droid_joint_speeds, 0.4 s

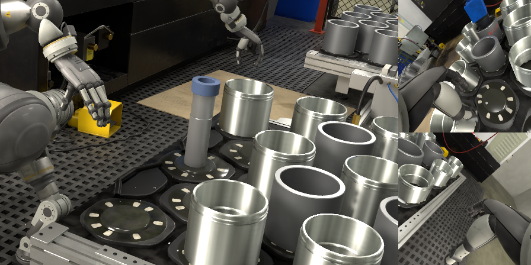R joints 19 29 -25 125 -1 -71 37, 519 -161 381, 0 0 -100, 100 0 0, 81, tips 13 -10 103, 18 89 104, 3 89 105, -11 90 102, -24 88 86. L joints 54 69 -65 53 64 -14 43, 551 662 318, 0 -1 -100, -80 -60 0, 40, tips 13 -13 104, 20 -66 105, 5 -65 105, -9 -34 55, -18 -33 50. Torso joints 142. Camera 1155 -1104 833, -35 85 -38, 90 43 13

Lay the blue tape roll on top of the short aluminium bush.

done
